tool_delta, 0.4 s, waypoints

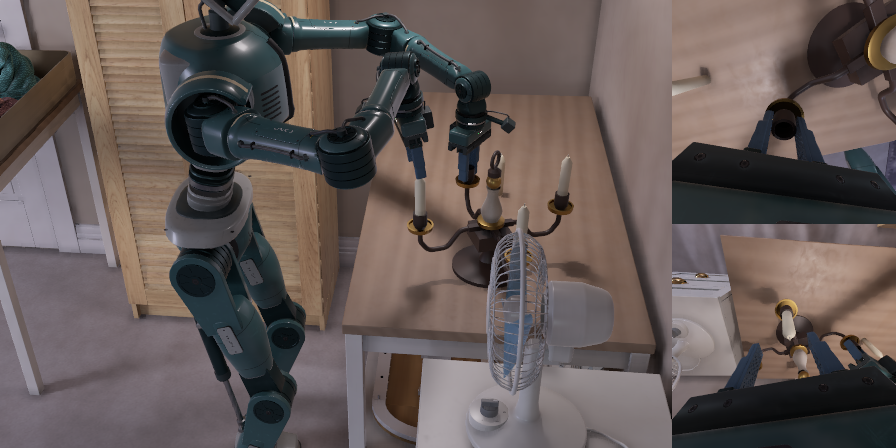R 133 830 1497, 17 99 2, -14 0 99, 64. L 268 963 1693, 0 100 0, -61 0 -80, 30. Base. Camera 1940, -2 54 84, 100 3 0

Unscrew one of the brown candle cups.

R500500500500500500500 L501500498500500499496 B500500500
